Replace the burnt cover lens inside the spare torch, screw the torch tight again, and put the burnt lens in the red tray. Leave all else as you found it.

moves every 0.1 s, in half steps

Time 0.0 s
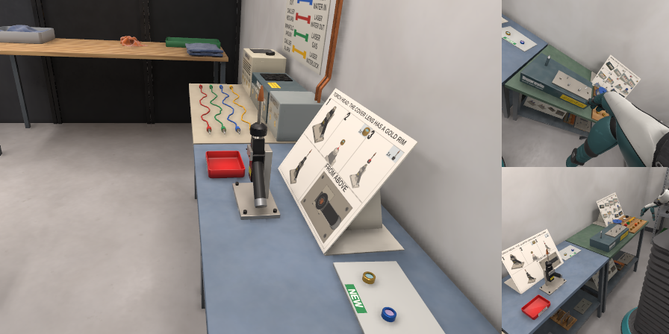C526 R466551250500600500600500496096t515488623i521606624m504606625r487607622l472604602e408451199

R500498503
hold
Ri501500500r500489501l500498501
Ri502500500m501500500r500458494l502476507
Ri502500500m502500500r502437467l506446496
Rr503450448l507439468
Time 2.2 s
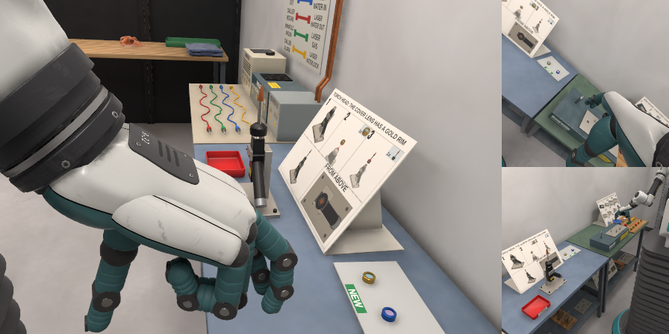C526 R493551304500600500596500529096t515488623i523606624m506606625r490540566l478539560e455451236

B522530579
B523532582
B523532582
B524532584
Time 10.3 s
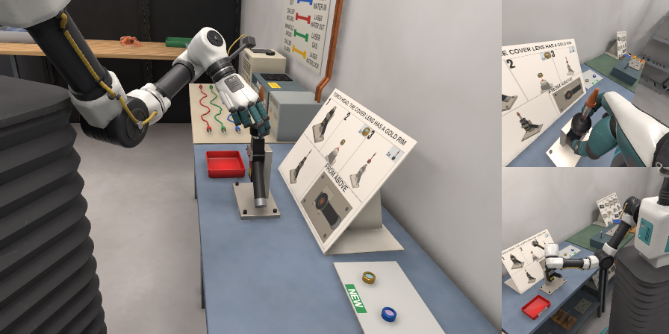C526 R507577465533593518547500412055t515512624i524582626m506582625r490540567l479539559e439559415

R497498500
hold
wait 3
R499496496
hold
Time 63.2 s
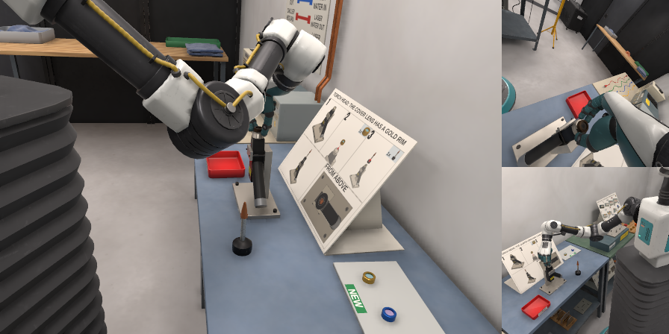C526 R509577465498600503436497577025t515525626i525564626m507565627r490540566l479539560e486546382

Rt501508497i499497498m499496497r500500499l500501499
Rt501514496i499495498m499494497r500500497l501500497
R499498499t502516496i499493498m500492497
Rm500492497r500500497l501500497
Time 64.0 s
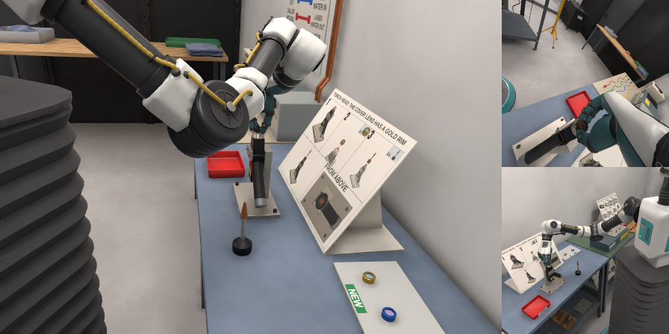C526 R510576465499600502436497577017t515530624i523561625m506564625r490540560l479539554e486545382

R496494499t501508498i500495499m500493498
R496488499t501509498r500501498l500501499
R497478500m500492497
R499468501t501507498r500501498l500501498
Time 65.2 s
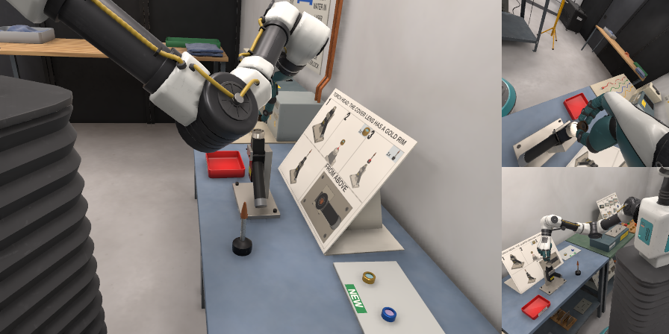C526 R511568463498600502436497577015t516531624i524560625m506562625r490543556l478541551e489542381

R523500452499502499500
R529520441500504500500
R532544432500506500500
R535564427500508500500
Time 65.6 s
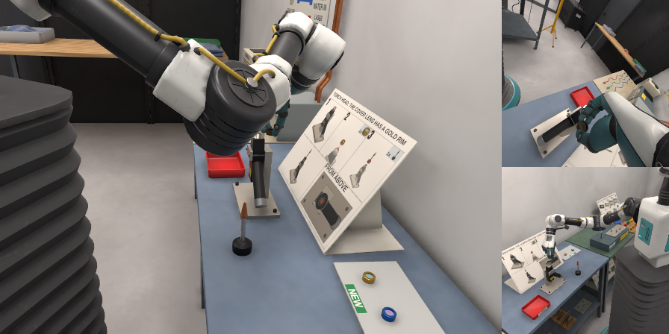C526 R517575450499600502438498579015t516531624i524560625m506562625r490543556l478541551e494536367

R535582421500512500500
R534590417500516500500
R532590416500520500500
R532588416500522500500
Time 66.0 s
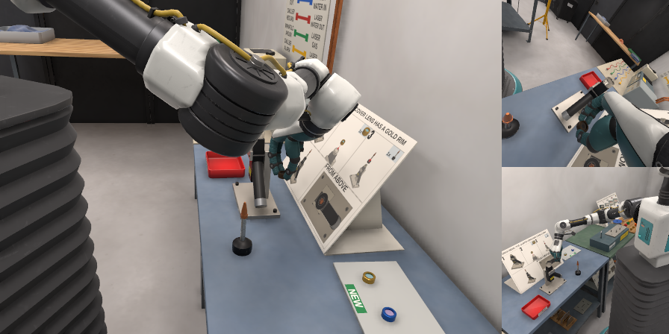C526 R525594433498600502449497586015t516531624i524560625m506562625r490543556l478541551e495528351

R531584425500524500500
R529584432499524499500
R522578448499520499500
R513572459500516500500t499508498
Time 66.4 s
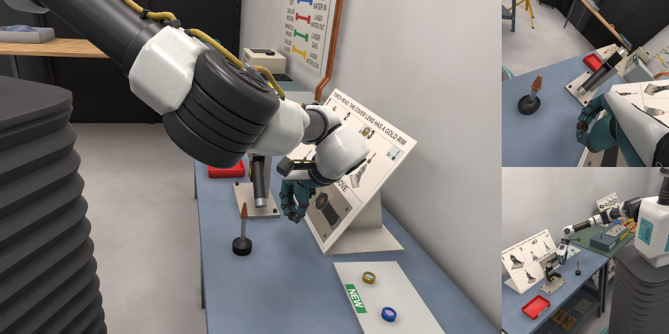C526 R531612419499600502463498593015t516531624i523560625m506562625r490543556l478541551e493529345

R506564477
R500556492
R497544500499502499500
R497528500
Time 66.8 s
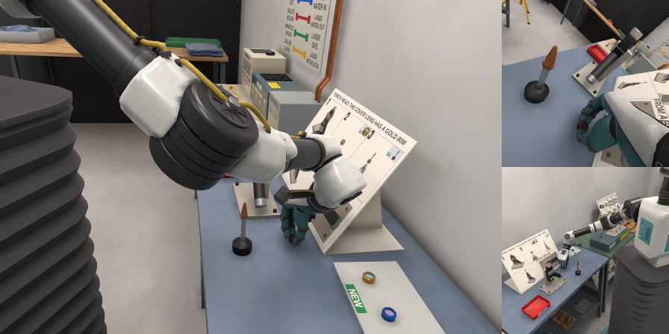C526 R531623417499600502466497594015t515531624i523560625m506562625r490543556l478541551e488538349

R499510501
hold
hold
hold
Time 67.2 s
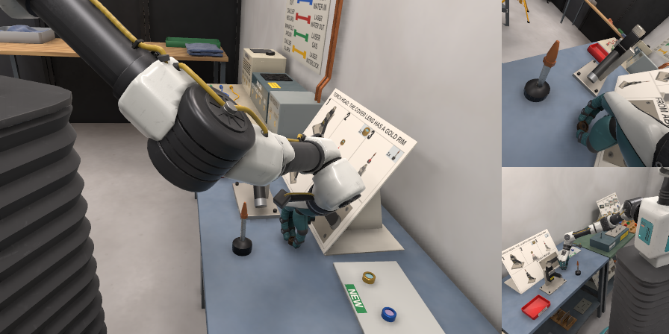C526 R531624417499600502466498594015t515530624i523560625m506562625r490543556l478541551e487540350

hold
hold
R499498501
hold
hold
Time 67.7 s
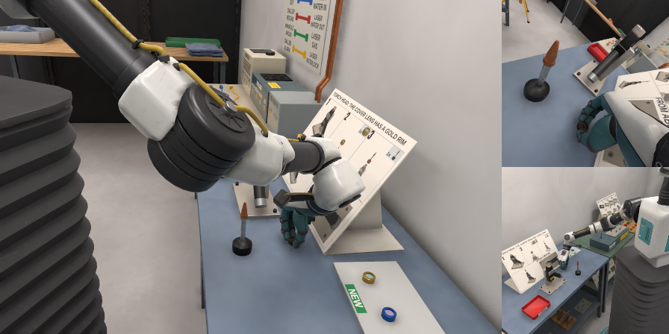C526 R531624417499600502466498594015t515530624i523559625m506562625r490543556l478541551e487540350

Rt500506499m500496499
Rt500502500i500499500m500499500
Rt500499500i500501500m500501500
Rt500497500i500504500m500503500
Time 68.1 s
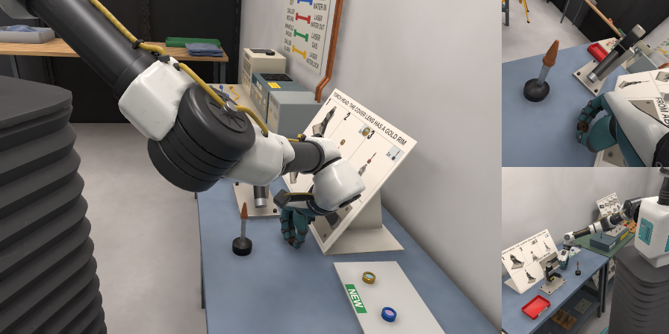C526 R531624417499600502466498594018t515529624i524560625m506563625r490543556l478541551e487540350

Rt500495500i500506500m500505500
Rt500486500i500516500m500515500r500499502l500499502
Rt501484500i500513500m500512500r500498506l500498505
Rt501485500i500509500r500499505l500499504
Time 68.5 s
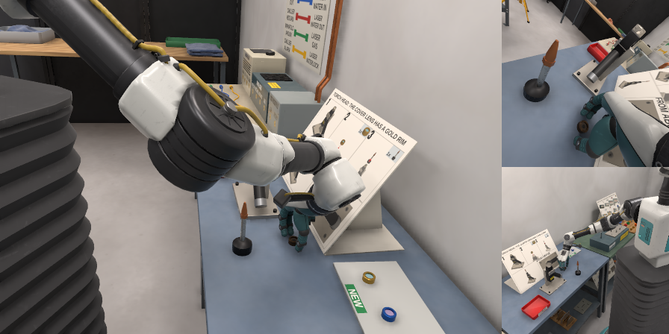C526 R531624417499600502466498594045t515516624i524575625m506576625r490541560l478540555e487540350

Rt501490500r500499503
Rt500494500r500500502l500500502
R497494503t500497500r500500502
R496484501t499500500r500500502
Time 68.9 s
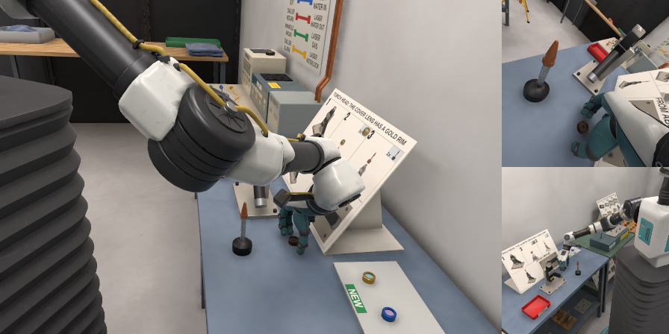C526 R531624418499600502466498594053t515509624i524576625m506577625r490541563l478540557e487540350

R497470497t500506500r500500502l500500502
R503456489500504500500t500508500r500500502
R512446478500510500500l501499502
R526446455496522501500r500499501
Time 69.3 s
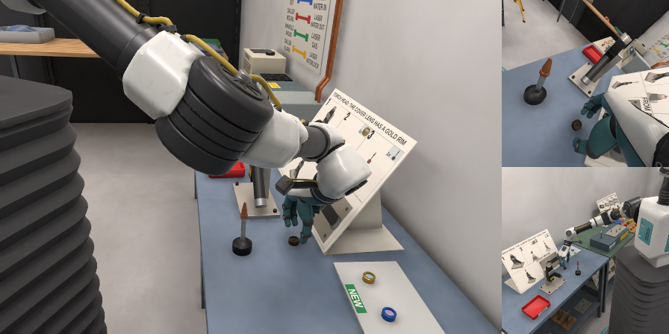C526 R533615414499600502471498596046t515516624i524576625m506577625r490541565l479539559e491531344

R539452434493536504500
R555460419489548506500
R567470417487556504500
R577478430490560501500
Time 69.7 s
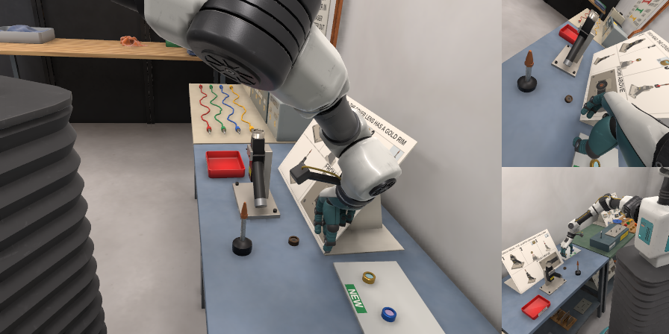C526 R546608397496600495507506600045t515517624i524576625m506577625r490540566l479539560e500507340

R578484449496560499500
R574488467503554494500
R568490478506546492500
R551502486507534490500
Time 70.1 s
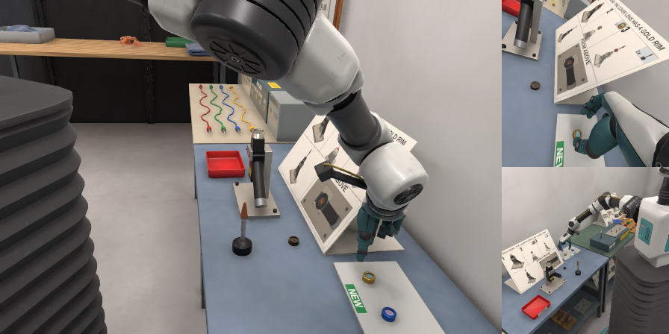C526 R562607391498600498543502590045t515517624i524576625m506577625r490540566l479539560e501504340

R531516492509524492500
R514524495506512494500
R503522500503504497500
R497512503
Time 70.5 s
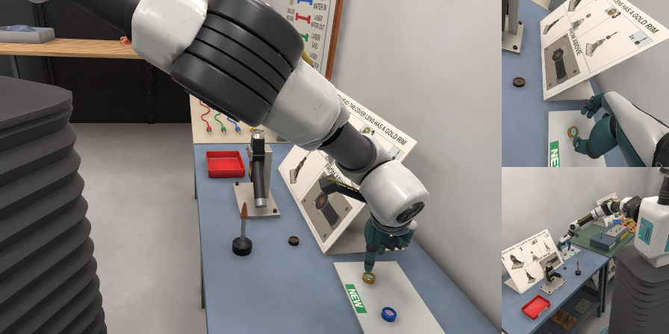C526 R565612390501600502550498587045t515517624i524576625m506577625r490540566l479539560e497515338

hold
R496496501
hold
hold
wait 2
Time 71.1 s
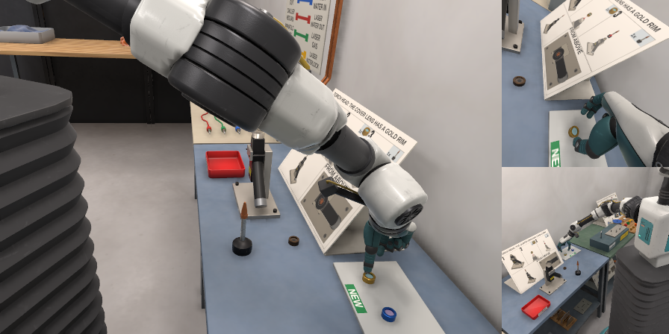C526 R565613390501600502550498587045t515517624i524576625m506577625r490540566l479539560e496516338

hold
R494494503
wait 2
R499494501
hold
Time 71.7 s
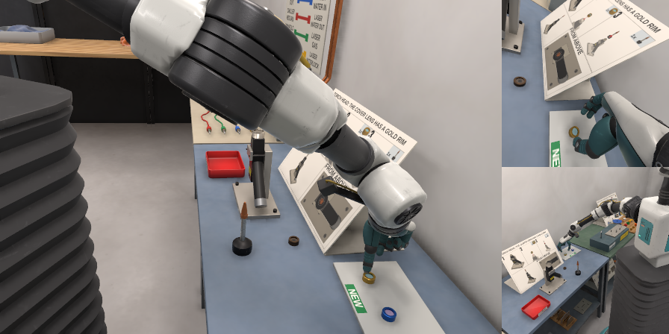C526 R565612390501600502550498587045t515517624i524576625m506577625r490540566l479539560e496516338

R497496500
R499506499
R500520494
R500532494
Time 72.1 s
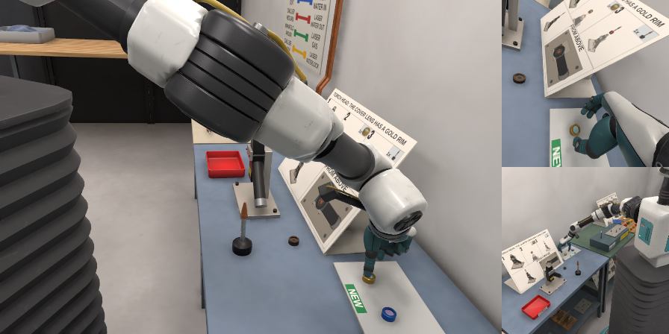C526 R565615389501600502550498587045t515517624i524576625m506577625r490540566l479539560e495520339

R499536496
R497530500
R496520501
R496508501
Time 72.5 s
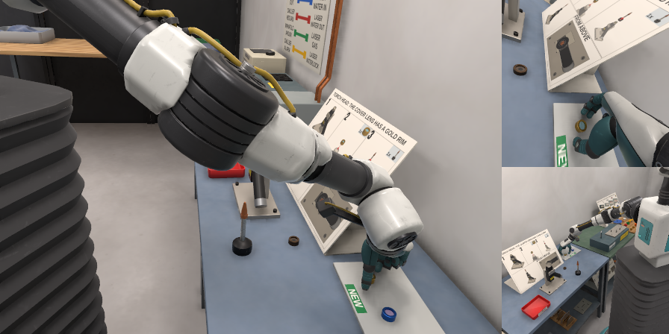C526 R565622388501600502550498587045t515517624i524576625m506577625r490540566l479539560e492529342

R497500500
hold
hold
Rt500511500i500489500m501488500
hold
